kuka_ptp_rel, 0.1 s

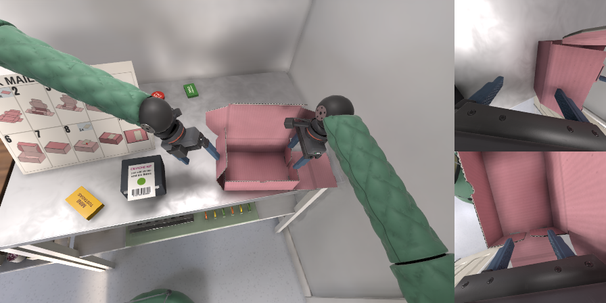R joints 51 25 -62 83 64 -90 -81, 812 -59 87, -9 14 -99, 77 64 2, 69. L joints 65 58 -101 120 54 -40 100, 613 174 92, 25 -44 -86, 39 -76 51, 105. Torso joints 910. Base. Camera 348 -74 689, 47 28 -84, 58 -81 6

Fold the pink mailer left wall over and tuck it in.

R: GRIP(70.5)
L: PTP_REL {A1 -1.10, A2 -1.81, A3 1.20, A4 -0.22, A5 -4.17, A6 -2.36, A7 5.64}
L: GRIP(86.3)
